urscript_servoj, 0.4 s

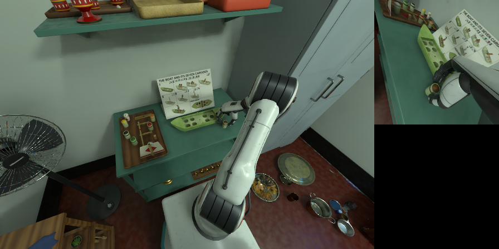R joints 50 40 92 28 67 -136, 531 -355 53, 0 0 -100, 79 62 0, 46, tips 21 33 177, 34 100 178, 9 100 178, -14 57 93, -30 55 85. Torso joints 505. Base. Camera 14 127 788, 61 -23 -76, -35 -94 0
servoj([0.8743, 0.7048, 1.5970, 0.4840, 1.1618, -2.3675])
rq_move(169)
set_thumb([0.021, 0.033, 0.177])
set_index([0.034, 0.100, 0.178])
set_middle([0.009, 0.100, 0.178])
set_ring([-0.014, 0.057, 0.093])
set_little([-0.030, 0.055, 0.085])
set_torso([0.505])
set_base([0.000, 0.000, 0.0000])

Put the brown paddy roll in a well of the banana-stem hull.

rq_move(200)
set_thumb([0.021, 0.041, 0.177])
set_index([0.034, 0.089, 0.178])
set_middle([0.009, 0.091, 0.178])
set_ring([-0.014, 0.057, 0.094])
set_base([0.000, 0.000, 0.0002])
